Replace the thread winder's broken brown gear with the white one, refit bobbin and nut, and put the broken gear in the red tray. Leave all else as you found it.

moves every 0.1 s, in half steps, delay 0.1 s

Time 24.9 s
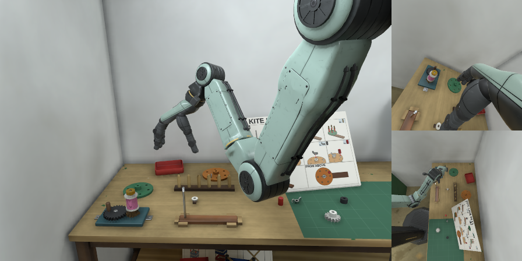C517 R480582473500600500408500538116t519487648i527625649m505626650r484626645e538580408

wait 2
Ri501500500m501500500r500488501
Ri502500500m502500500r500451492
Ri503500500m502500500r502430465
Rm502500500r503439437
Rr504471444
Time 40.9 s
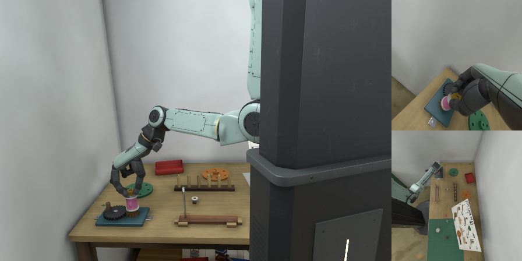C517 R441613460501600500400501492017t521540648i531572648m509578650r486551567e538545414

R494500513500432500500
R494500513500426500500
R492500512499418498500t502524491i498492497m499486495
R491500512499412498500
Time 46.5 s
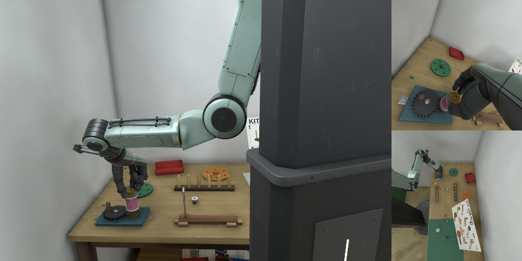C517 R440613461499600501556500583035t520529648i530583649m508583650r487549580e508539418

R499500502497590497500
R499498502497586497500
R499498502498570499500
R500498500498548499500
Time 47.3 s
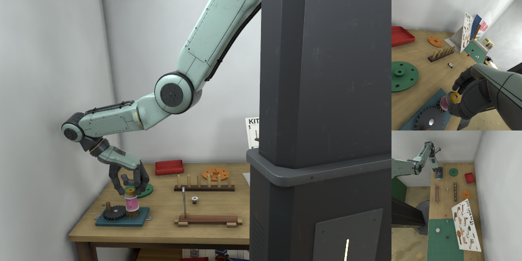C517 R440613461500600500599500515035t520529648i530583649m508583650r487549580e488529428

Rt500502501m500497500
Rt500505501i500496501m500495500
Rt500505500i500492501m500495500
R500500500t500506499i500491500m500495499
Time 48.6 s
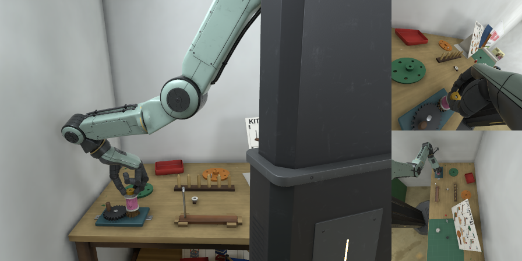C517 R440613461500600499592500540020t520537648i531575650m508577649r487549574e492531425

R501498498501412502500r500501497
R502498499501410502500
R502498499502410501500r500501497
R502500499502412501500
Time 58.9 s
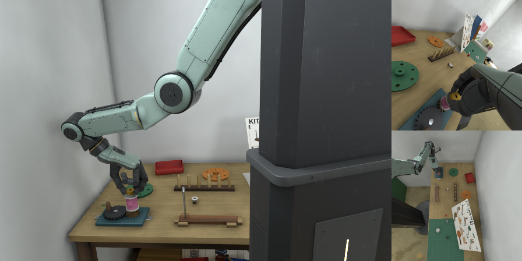C517 R440612461501600500598500521019t520538648i531574650m508578649r487548575e489529427

R501500498499438502500i498491497r500500497
R501500498501420502500t502519494i498489497m500491497r500501497
R501500498502414501500t502522492i498487496m500490496r500501497
R501500498502412501500t502525491i498486496m500489496r500501497
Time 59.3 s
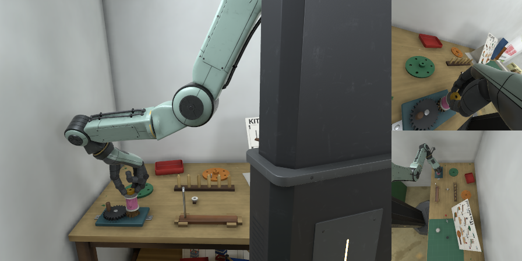C517 R440612461500600499577500564020t520538648i531574650m507578649r487549572e499535421

R502500499499410502500r500501497
R502500501499410502500t502524491
R502500501501414502500r500501498
R502500501501420502500
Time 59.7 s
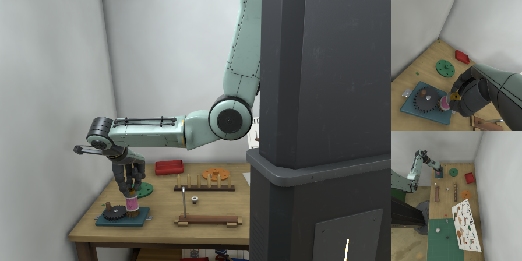C517 R440612461501600499519501598019t520538648i531573650m507577649r487550569e519543415

R502500501501424502500
R502500501501430502500
R502500501499438502500
R501500502499444502500
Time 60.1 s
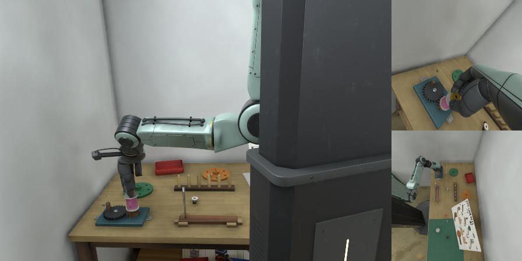C517 R441612460501600500464500593019t520538648i531573650m507577649r487551568e537545412

R501500502499446502500
R501500502499450502500
R501500502499454502500
R501500502499454502500
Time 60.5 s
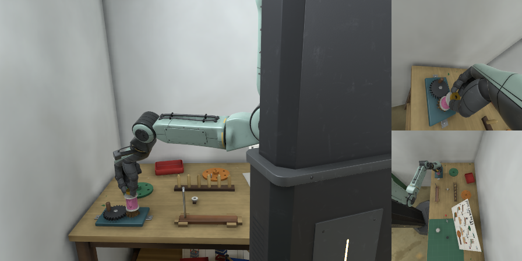C517 R441612460501600500430500572019t520537648i531573650m507577649r487551568e544545410

R501500502499454502500t500525491i498488495r500501500
R501500502498456499500
R501500502498456499500
R499498504499456502500
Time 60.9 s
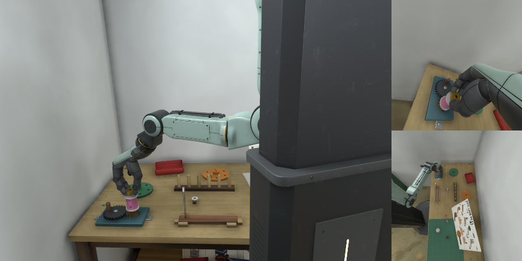C517 R441612460501600500410501543019t520538648i531573649m507577649r487552568e545545409

R499498504499456502500
R499498504498454499500
R499498504498450499500
R499500504498446501500
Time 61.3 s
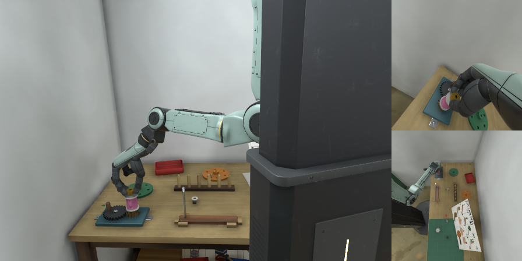C517 R441612460500600501400500509019t520538648i531573649m507577649r487552568e541545411

R499498504498444499500
R499498504498440499500
R499500504498432499500
R497500503498426499500
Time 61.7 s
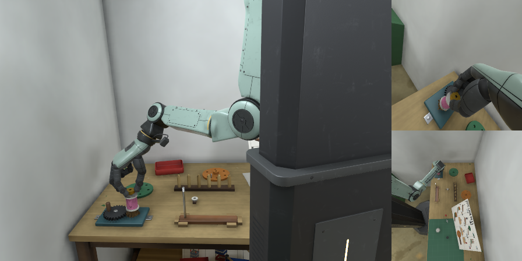C517 R441612461500600501407500465019t519538648i531573649m507577649r487552568e533545418

R497498503498420499500
R497498503498412499500
R497500503499408498500
R495498503499406498500
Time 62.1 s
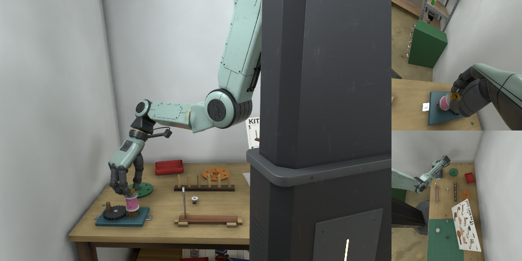C517 R441612461499600501454500411019t520538648i531573649m507577649r487552568e515539435

R495498503499406498500
R495498503499406498500
R496498501499414498500
R496498501499430498500
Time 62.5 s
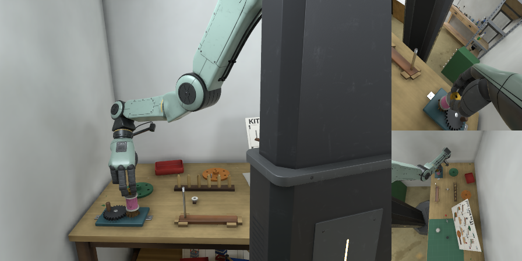C517 R441612461499600500515500401019t520538648i532574649m507577649r487552568e500531442

R496498499501454498500
R498498499501480498500
hold
hold
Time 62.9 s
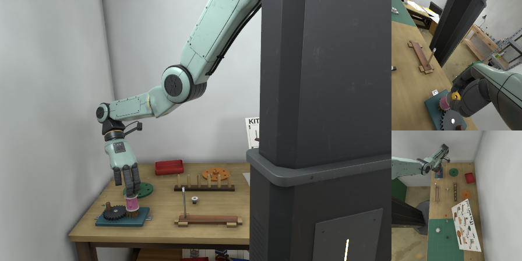C517 R441612462500600500542500409019t519538648i532574649m507577649r487552568e491526444

R498498499500500500500t500513496i498493498m500494498
Rt500501500i500499500m500499500
Rt500499500i500501500m500501500
hold
R498500499500506500500t500500499i500501500m500501500
R500500500500516500500t500499500
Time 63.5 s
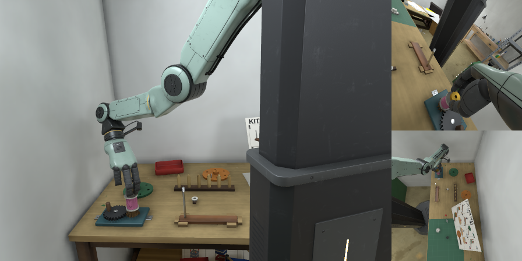C517 R441612461500600500542500409023t520536648i532576650m507579650r487552568e491525444

R500500500500530500500t500496500i500504500m500504500
R502500501500546500500t500494501i499506500m500505500r500498505
R502500501500568500500i499507499r500499506
R502502499500584500500m501501500r500499506
